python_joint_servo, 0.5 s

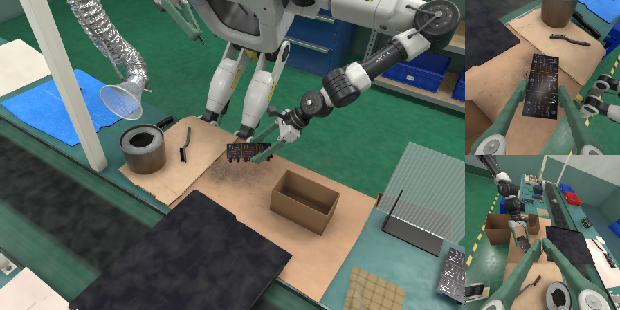R joints 132 21 -76 133 -51 -20 -80, 424 127 1180, 26 82 -51, 90 -2 43, 0. L joints 87 89 -93 129 -24 -2 -121, 415 339 834, 34 -56 -76, -84 -54 2, 67. Torso joints 405. Camera 1142 718 1658, -58 -38 -72, -55 84 0
right.servo_j([2.309, 0.360, -1.335, 2.318, -0.893, -0.355, -1.394])
right.gripper.move(0.000)
left.servo_j([1.521, 1.554, -1.624, 2.246, -0.412, -0.035, -2.115])
left.gripper.move(0.067)
torso.move(0.405)

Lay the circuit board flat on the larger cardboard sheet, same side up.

right.servo_j([2.255, 0.350, -1.308, 2.334, -0.805, -0.444, -1.313])
left.servo_j([1.421, 1.486, -1.693, 2.151, -0.253, -0.054, -2.227])
left.gripper.move(0.057)
torso.move(0.404)
